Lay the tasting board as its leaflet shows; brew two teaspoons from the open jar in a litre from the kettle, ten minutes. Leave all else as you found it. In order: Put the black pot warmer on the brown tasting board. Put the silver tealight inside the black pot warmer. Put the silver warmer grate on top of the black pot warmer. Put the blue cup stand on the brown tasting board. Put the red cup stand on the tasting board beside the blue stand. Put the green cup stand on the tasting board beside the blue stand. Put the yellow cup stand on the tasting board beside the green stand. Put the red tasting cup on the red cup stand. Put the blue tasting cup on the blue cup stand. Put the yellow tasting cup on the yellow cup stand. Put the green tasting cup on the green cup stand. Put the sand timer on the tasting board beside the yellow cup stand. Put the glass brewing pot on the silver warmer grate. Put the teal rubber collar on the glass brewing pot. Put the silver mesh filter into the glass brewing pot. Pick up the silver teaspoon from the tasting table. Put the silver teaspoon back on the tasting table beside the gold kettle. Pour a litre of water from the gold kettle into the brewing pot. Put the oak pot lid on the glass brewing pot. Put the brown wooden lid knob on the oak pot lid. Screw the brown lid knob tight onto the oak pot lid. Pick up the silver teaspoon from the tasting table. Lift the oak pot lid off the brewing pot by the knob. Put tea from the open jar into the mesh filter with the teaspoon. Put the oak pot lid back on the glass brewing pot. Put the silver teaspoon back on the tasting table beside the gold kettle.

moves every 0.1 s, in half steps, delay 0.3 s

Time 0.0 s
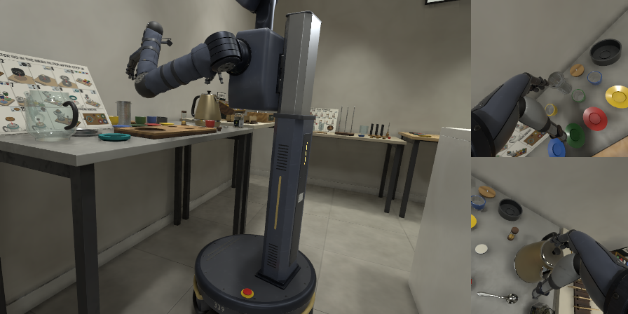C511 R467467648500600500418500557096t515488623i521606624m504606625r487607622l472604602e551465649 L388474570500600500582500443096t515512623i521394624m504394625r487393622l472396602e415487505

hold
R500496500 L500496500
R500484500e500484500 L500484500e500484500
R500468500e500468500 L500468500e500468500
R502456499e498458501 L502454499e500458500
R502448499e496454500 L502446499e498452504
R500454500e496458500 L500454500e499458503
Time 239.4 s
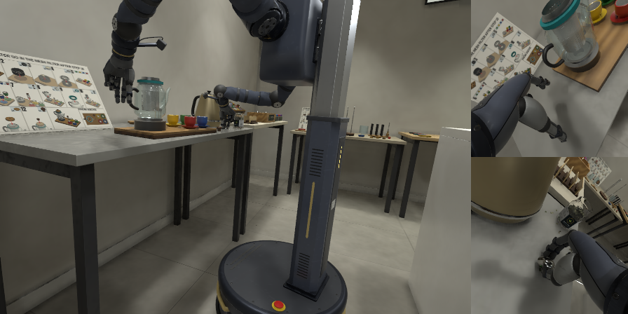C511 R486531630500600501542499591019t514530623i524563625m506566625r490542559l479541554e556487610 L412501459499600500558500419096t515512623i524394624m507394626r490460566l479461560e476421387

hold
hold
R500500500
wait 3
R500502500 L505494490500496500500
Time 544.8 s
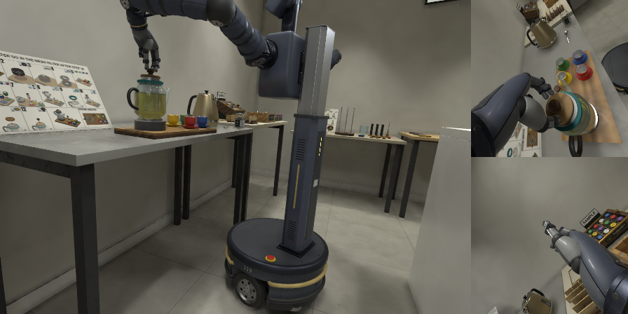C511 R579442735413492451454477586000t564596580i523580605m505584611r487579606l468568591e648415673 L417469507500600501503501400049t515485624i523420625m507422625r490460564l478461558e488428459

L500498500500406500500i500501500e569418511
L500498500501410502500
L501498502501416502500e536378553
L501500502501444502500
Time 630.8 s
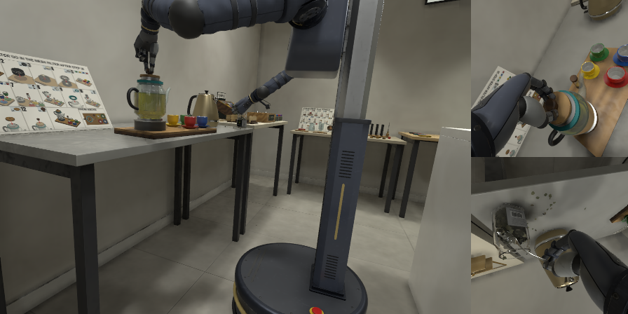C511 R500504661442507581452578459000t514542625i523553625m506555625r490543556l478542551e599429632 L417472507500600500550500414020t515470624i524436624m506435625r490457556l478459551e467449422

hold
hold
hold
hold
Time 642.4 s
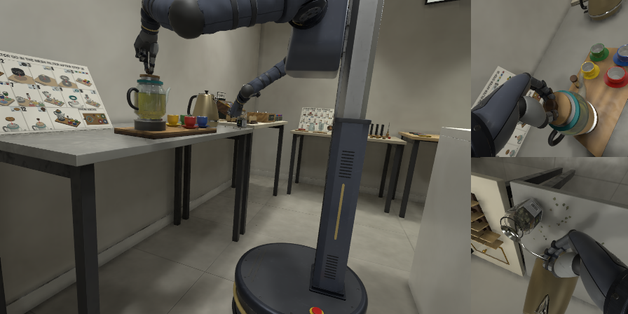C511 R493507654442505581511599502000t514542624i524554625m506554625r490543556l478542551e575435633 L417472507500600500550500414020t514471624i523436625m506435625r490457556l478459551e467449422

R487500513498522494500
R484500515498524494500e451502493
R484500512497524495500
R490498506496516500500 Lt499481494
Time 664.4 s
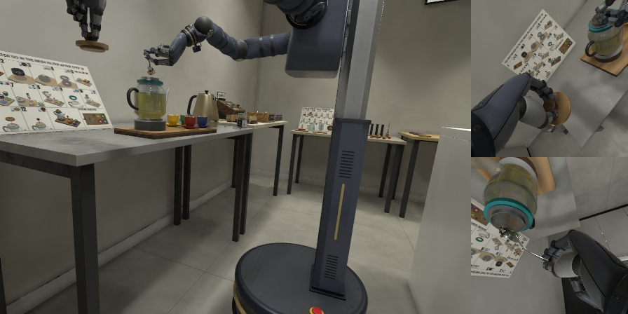C511 R422460486402505483512589456000t514542624i524553625m506554625r490543556l478542551e501435573 L407463424500600500571500429020t514471624i523437625m506435625r490457556l478459551e494436380

R497486518472500496500e515520531
R497488518471500495500
R498488520471500495500
R497490521469500496500 Lt503481494i498509497m501510496
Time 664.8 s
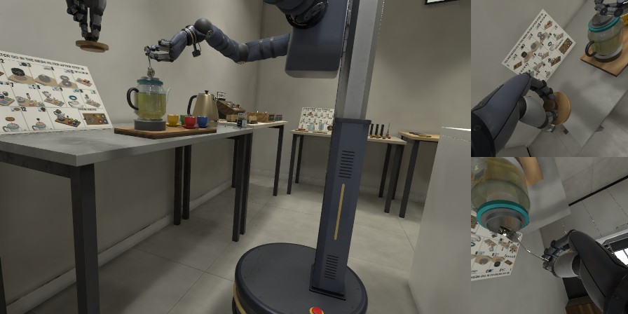C511 R422457489402506483515578440000t514542624i524553625m506554625r490543556l478542551e503438577 L407463424500600500571500429020t514471624i523437625m506435625r490457556l478459551e494436380

R495490522469500496500
R498490523471500495500
R497490525472500496500
R497492525469498496500
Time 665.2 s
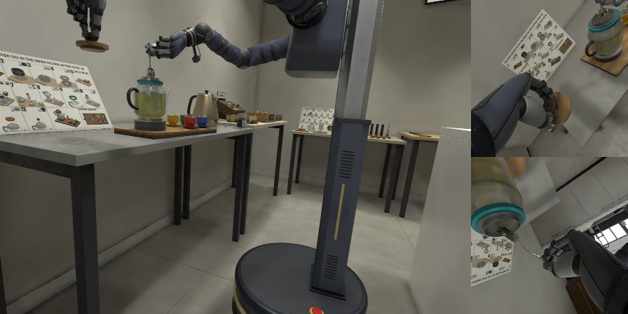C511 R421455494402506481518559422000t514542624i524553625m506554625r490543556l478542551e507444585 L407463424500600500571500429020t515471624i523437625m507435625r490457556l478459551e494436380

R495492527469498496500
R495494527471500495500
R496494524472500496500
R496496519479500497500
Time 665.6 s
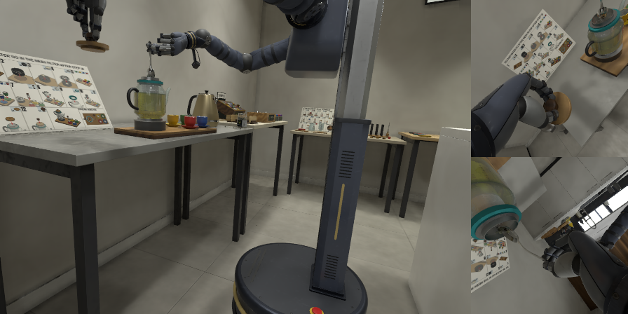C511 R420453499402505479521539410000t514542624i524553625m506554625r490543556l478542551e511448591 L407463424500600500571500429020t515471624i523437625m507435625r490457556l478459551e494436380

R497498514487500499500
R500498507493500500500
hold
hold
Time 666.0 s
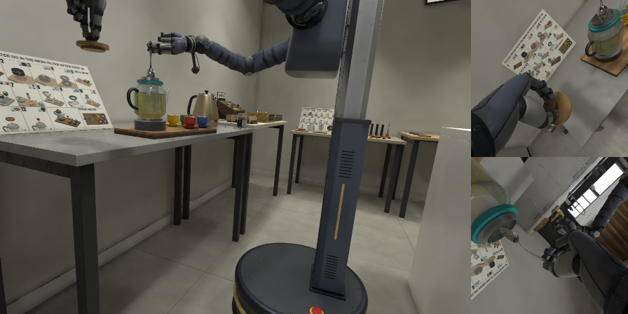C511 R419452504402504479522523405000t514542624i524553625m506554625r490543556l478542551e514449594 L407463424500600500571500429020t515471624i523437625m507435625r490457556l478459551e494436380

hold
hold
hold
hold
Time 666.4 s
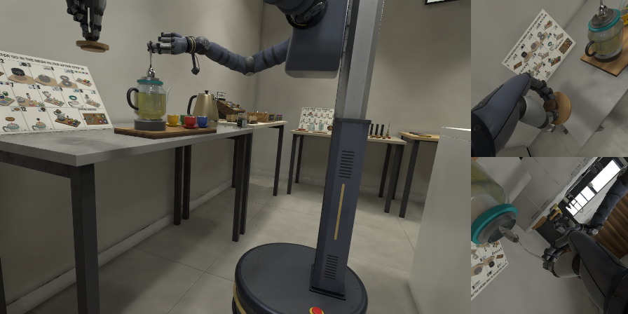C511 R419452504402504479522522405000t514542624i524553625m506554625r490543556l478542551e514449594 L407463424500600500571500429020t515471624i523437625m507435625r490457556l478459551e494436380

hold
Lt501481494i499508497
hold
R500492500
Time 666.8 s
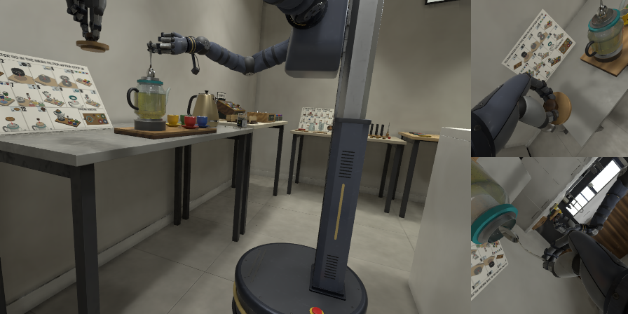C511 R419452504402504479522522405000t514542624i524553625m506554625r490543556l478542551e514449594 L407463424500600500571500429020t515471624i523437625m507435625r490457556l478459551e494436380

R500484500
R502470499
R504460502500502500500
R515464524504506500500t504516494i497492497
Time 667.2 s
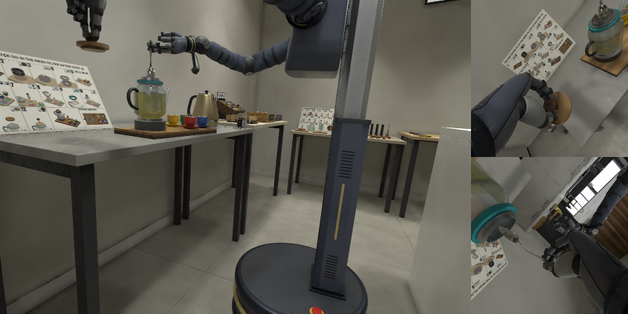C511 R419451504402504479522522405000t514542624i524553625m506554625r490543556l478542551e514449594 L407463424500600500571500429020t515471624i523437624m507435625r490457556l478459551e494436380

R531478549511512498500
R543494572513520499500
R551506584515524498500
R553512587517524497500
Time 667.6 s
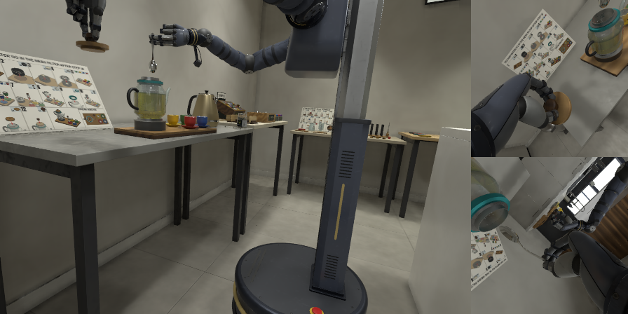C511 R422444509402505483517526405000t514542624i523553625m506554625r490543556l478542551e516447598 L407463424500600500571500429020t515471624i523437624m507435625r490457556l478459551e494436380

R552512586517524497500
R552514586518524498500
R553514587518524498500
R551514588517524497500
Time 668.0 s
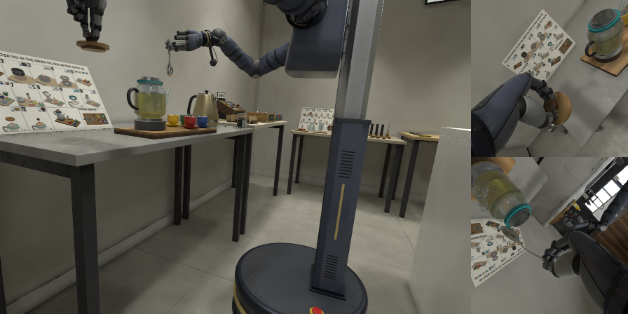C511 R432445526400508500503536407000t515542625i523553625m506554625r490543556l478542551e524451606 L408462424500600500571500429020t515471624i523437624m507435625r490457556l478459551e494436380

R551516588517524497500
R551516588517524497500
R550516587517522497500
R550516587517522497500
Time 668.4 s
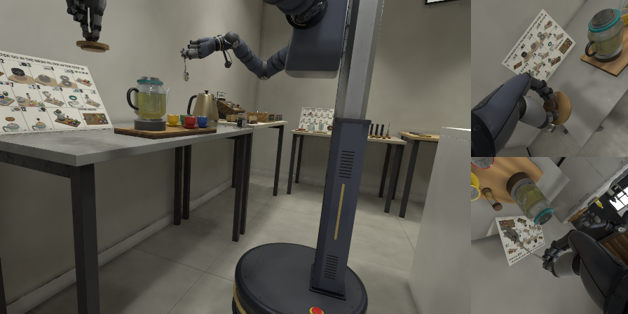C511 R445449549403508521486549414000t515542625i523553625m506554625r490543556l478542551e540450619 L408462424500600500571500429020t515471624i523437624m507435625r490457556l478459551e494436380

R548516588517522497500
R548518588511522498500
R549518590506522501500t502516493i498491496
R549518590502522503500
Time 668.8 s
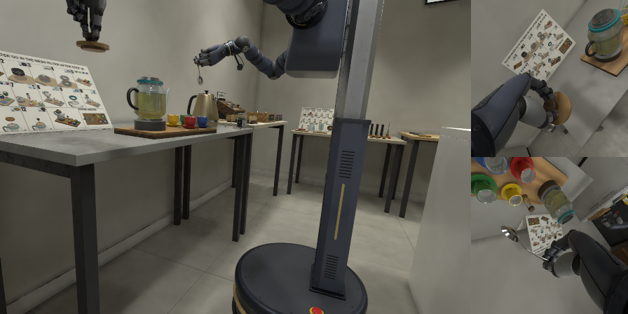C511 R456452569408506538473560424000t515542625i523553625m506554625r490543556l478542551e555448626 L407463424500600500571500429020t515471624i523437624m507435625r490457556l478459551e494436380

R548516588498520504500
R548516588494520506500
R547516589494520506500
R547518589494520506500
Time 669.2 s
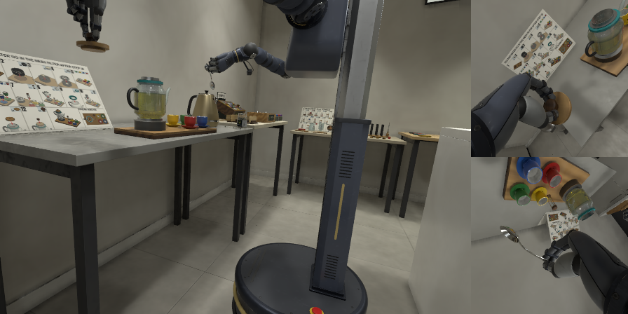C511 R467456589415504552461560430000t514542624i523553625m506554625r490543556l478542551e575443631 L408463424500600500571500429020t515471624i523437624m507435625r490457556l478459551e494436380

R545518590494520506500
R545518590496518505500
R547518589496518505500
R548518591494520506500
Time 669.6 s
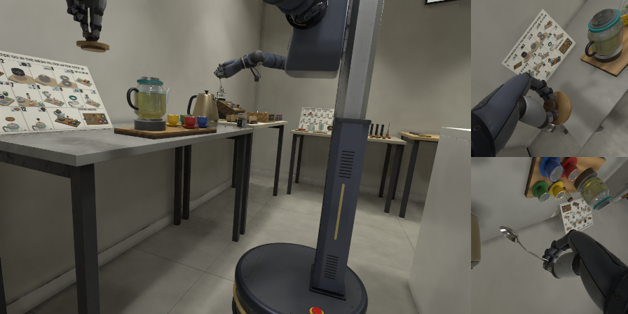C511 R477460610423503564448555435000t514542624i523553625m506554625r490543556l478542551e594433632 L408462424500600500571500429020t515471624i523437624m507435625r490457556l478459551e494436380

R546518592494520506500
R545518590494518506500
R547520589494518506500
R545518590494520506500
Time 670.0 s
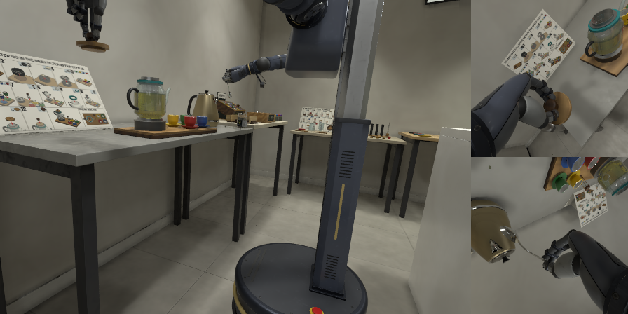C511 R488464630433503574436550441000t514542624i523553625m506554625r490543556l478542551e605421630 L408462424500600500571500429020t515471624i523437624m507435625r490457556l478459551e494436380

R545516590494520506500
R545520590494520506500
R544526586494518506500
R531534561495512503500
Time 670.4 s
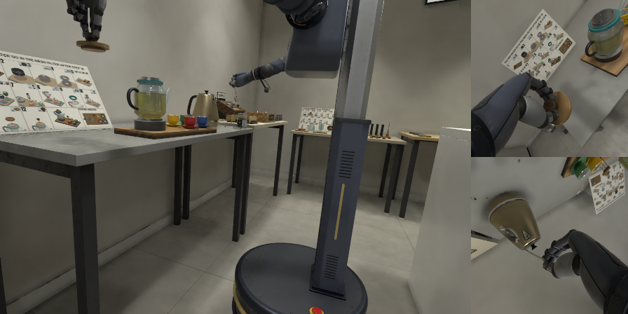C511 R496467648443503582428545448000t514542624i523553625m506554625r490543556l478542551e610415628 L408462424500600500571500429020t515471624i523437624m507435625r490457556l478459551e494436380

R516540533498506501500
R506534513
R502522503500502500500 L500500500
R502512499
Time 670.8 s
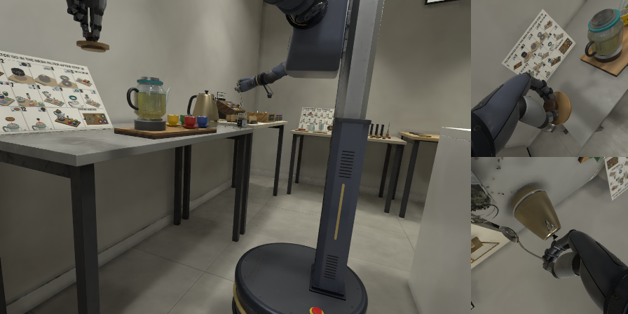C511 R505475664452504588421541454000t514542624i523553625m506554625r490543556l478542551e611415627 L408462424500600500571500429020t515471624i523437624m507435625r490457556l478459551e494436380

hold
hold
Rt502516494i499492497
hold
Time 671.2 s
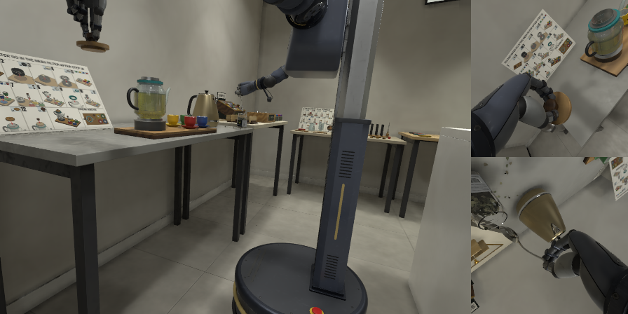C511 R505478665453504588421541455000t514542624i523553625m506554625r490543556l478542551e610416628 L408463424500600500571500429020t515471624i523437624m507435625r490457556l478459551e494436380

R498504501
R499512503498498501500
R502524503498498504500
R502532503498500504500
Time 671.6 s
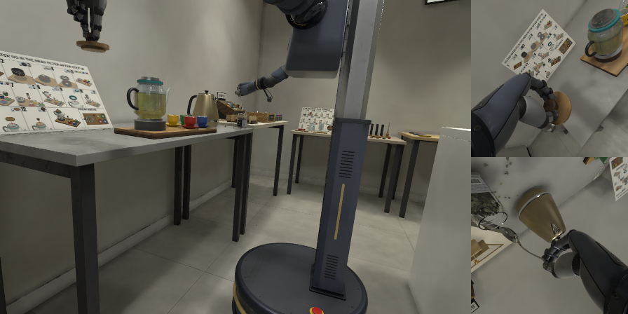C511 R505479665453504588421541455000t514542624i524553625m506554625r490543556l478542551e610417628 L408463424500600500571500429020t515471624i523437624m507435625r490457556l478459551e494436380

R501536502498500504500
R501536502
R501528502
R500518500
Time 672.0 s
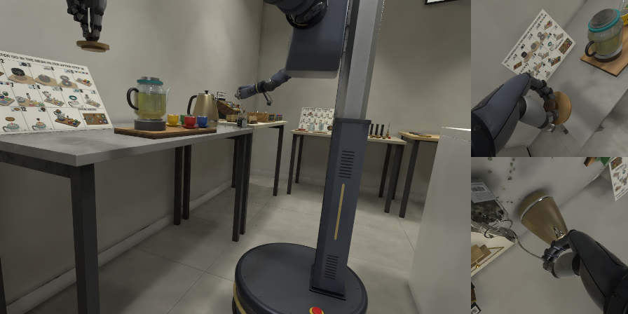C511 R505485665452505587420538454000t514542624i524553625m506554625r490543556l478542551e608420629 L408462424500600500571500429020t515471624i523437624m507435625r490457556l478459551e494436380

R502510499498500501500
R502508499
R500512500499500503500
R500518500
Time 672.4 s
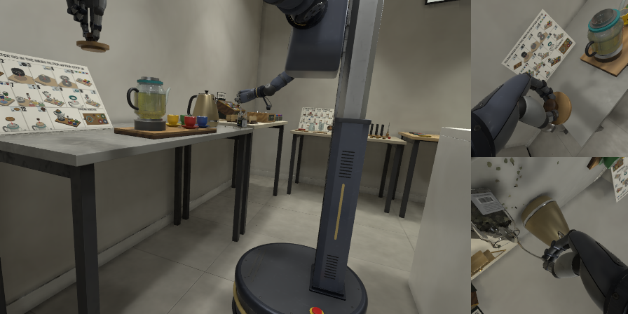C511 R505490665452505587420537453000t514542624i524553625m506554625r490543556l478542551e607422630 L408462424500600500571500429020t515471624i523437624m507435625r490457556l478459551e494436380

R500522500
R500522500
R500524500
R500524500501500497500i499494497
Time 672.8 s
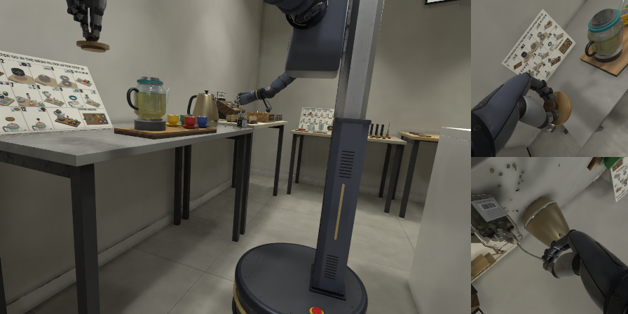C511 R505493665452505587419536453000t514542624i524552625m506554625r490543556l478542551e606424630 L408462424500600500571500429020t515471624i523437624m507435625r490457556l478459551e494436380

R498518497503500493500
R495514496504500491500
R493512497506500487500i498496498
R493510497508500483500
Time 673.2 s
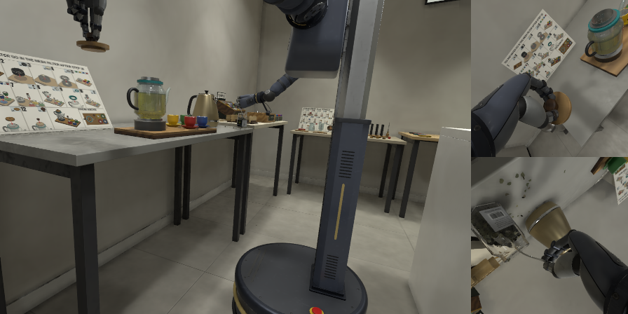C511 R505498665452505587420538454000t513542624i524551624m506555625r490543556l478542551e603427631 L408462424500600500571500429020t515471624i523437624m507435625r490457556l478459551e494436380

R493508497508500483500
R493508497508500486500
R493508497508500486500
R495508496508500483500 Li499507498
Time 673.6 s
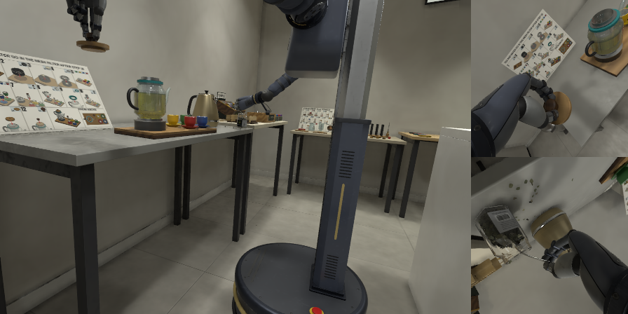C511 R504500665452505588425550456000t513542624i523552624m506555625r490543556l478542551e602429631 L408463424500600500571500429020t515471624i523437624m507435625r490457556l478459551e494436380

R496506498507500484500
R496506498508500486500
R496506498508500486500
R496504498508502486500t504516495i499494498
